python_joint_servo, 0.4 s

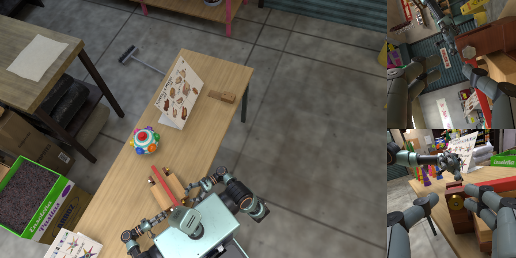R joints -18 15 94 105 -86 -5, 314 -88 140, 5 100 -1, 99 -5 -15, 34, tips 0 -26 145, 12 25 146, -12 25 147. L joints -12 14 89 103 -93 -127, 325 87 137, -5 -100 -1, 40 -1 -91, 29, tips 0 24 145, 12 -23 146, -12 -23 146. Torso joints 800. Base. Camera -167 3 1845, 43 -19 -88, -59 -80 -11
right.servo_j([-0.314, 0.261, 1.648, 1.834, -1.504, -0.090])
right.gripper.move(0.034)
right.move_thumb(0.000, -0.026, 0.145)
right.move_index(0.012, 0.025, 0.146)
right.move_middle(-0.012, 0.025, 0.147)
left.servo_j([-0.212, 0.237, 1.556, 1.792, -1.618, -2.214])
left.gripper.move(0.029)
left.move_thumb(0.000, 0.024, 0.145)
left.move_index(0.012, -0.023, 0.146)
left.move_middle(-0.012, -0.023, 0.146)
torso.move(0.800)
base.move(0.000, 0.000, 0.000)

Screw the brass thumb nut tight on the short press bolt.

right.servo_j([-0.371, 0.396, 1.886, 1.948, -1.404, 0.072])
right.gripper.move(0.035)
right.move_index(0.012, 0.026, 0.146)
left.servo_j([-0.258, 0.348, 1.791, 1.908, -1.543, -2.037])
left.move_index(0.012, -0.023, 0.147)
left.move_middle(-0.012, -0.022, 0.146)
